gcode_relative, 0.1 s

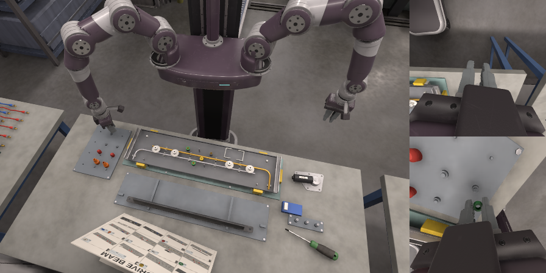R 251 -469 42, -1 1 -100, -86 -51 0, 17. L 165 532 163, 0 0 -100, 27 96 0, 16. Base. Camera 805 87 1015, -49 -8 -87, -12 99 -2

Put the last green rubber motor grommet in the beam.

T1 G91 G1 X5.7 Y9.6 Z14.4 A-0.1 B-0.1 C0.8 S16.9
T2 G91 G1 X-0.4 Y0.2 Z0.0 A0.0 B0.0 C0.0 S15.1
